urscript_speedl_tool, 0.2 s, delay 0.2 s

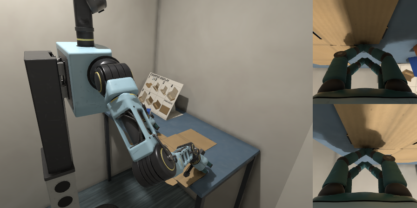R 276 629 726, 55 71 44, -63 0 78, 0, tips 19 -2 130, 19 6 131, -19 5 130, -19 -4 130. L 25 631 1049, 45 82 36, -62 0 78, 0, tips 19 2 129, 19 -7 131, -19 -5 130, -19 4 130. Base. Camera 1457, 2 39 92, 100 -6 0

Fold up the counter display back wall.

speedl(in_tool([0.063, 0.131, -0.142, 0.01, -0.04, 0.00]), a=5) # right
rq_move(255) # right
set_thumb([0.000, -0.166, 0.073]) # right
set_index([0.000, 0.203, 0.122]) # right
set_middle([0.000, 0.203, 0.123]) # right
set_ring([0.000, -0.203, 0.123]) # right
speedl(in_tool([-0.087, -0.067, 0.007, 0.97, 0.36, -0.28]), a=5) # left
rq_move(247) # left
set_thumb([0.000, 0.177, 0.072]) # left
set_index([0.000, -0.215, 0.122]) # left
set_middle([0.000, -0.213, 0.122]) # left
set_ring([0.000, 0.213, 0.122]) # left
set_base([0.000, 0.000, 0.00])
